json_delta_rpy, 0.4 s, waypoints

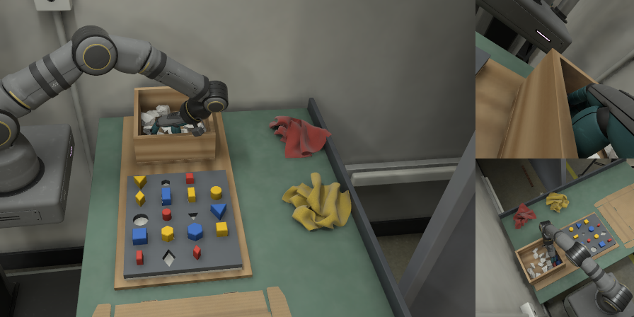R 420 137 52, -17 -1 -99, -90 41 15, 30, tips 13 18 104, 18 60 105, 3 60 105. Base. Camera 421 -851 897, 15 72 -67, 99 -16 5

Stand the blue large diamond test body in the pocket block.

{"arm": {"position": {"x": -1.4, "y": -0.1, "z": -2.5}, "rotation": {"roll": -0.9, "pitch": -1.7, "yaw": 0.0}, "grip": 0.39, "thumb": {"thumb_x": 1.0, "thumb_y": -1.9, "thumb_z": 1.0}, "index": {"index_x": 0.0, "index_y": -0.8, "index_z": 0.0}, "middle": {"middle_x": 0.0, "middle_y": -0.7, "middle_z": 0.0}}}
